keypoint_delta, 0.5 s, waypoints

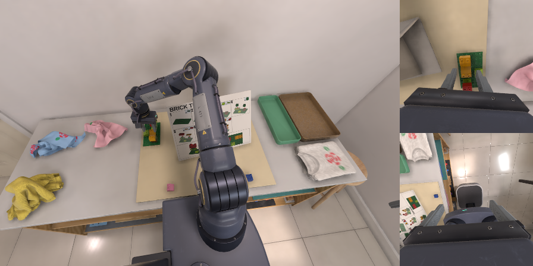R 397 348 14, 0 100 0, 14 0 -99, 110. L -263 708 516, 0 100 0, -100 0 4, 46. Base. Head 82 55. Camera 833, 0 82 57, 100 0 0

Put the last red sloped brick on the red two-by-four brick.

R500500499500500501500500501 L492480530506500525495501478 B500500500
